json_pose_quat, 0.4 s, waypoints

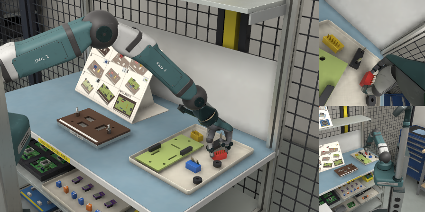R 299 -655 880, -12 -1 -99, 47 -88 -5, 25, tips 15 19 125, 15 75 125, 6 44 74. Base. Camera -906 -447 1608, 91 -1 -42, 0 -100 1
{"arm": {"position": [0.299, -0.655, 0.880], "rotation": [0.010, -0.968, -0.242, 0.058], "gripper": 0.025, "thumb": [0.015, 0.019, 0.125], "index": [0.015, 0.075, 0.125], "middle": [0.006, 0.044, 0.074]}, "base": [0.000, 0.000, 0.000]}

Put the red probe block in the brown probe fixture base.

{"arm": {"position": [0.299, -0.655, 0.902], "gripper": 0.009, "thumb": [0.016, 0.031, 0.123], "index": [0.016, 0.063, 0.123], "middle": [0.006, 0.044, 0.069]}}
